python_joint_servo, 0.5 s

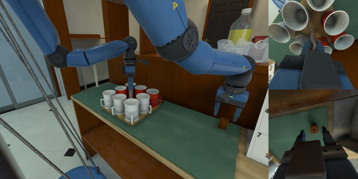R joints 24 33 48 3 -74 -25, 596 -434 79, 13 0 -99, 0 -100 0, 59. L joints -30 12 93 0 -104 163, 450 0 148, 0 0 -100, 73 68 0, 24. Torso joints 711. Base. Camera -3 -444 393, 68 63 -38, 67 -74 -2
right.servo_j([0.422, 0.571, 0.832, 0.055, -1.286, -0.439])
right.gripper.move(0.059)
left.servo_j([-0.526, 0.209, 1.615, 0.002, -1.823, 2.848])
left.gripper.move(0.024)
torso.move(0.711)
base.move(0.000, 0.000, 0.000)

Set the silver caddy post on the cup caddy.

left.servo_j([-0.527, 0.205, 1.585, 0.002, -1.789, 2.848])
left.gripper.move(0.012)
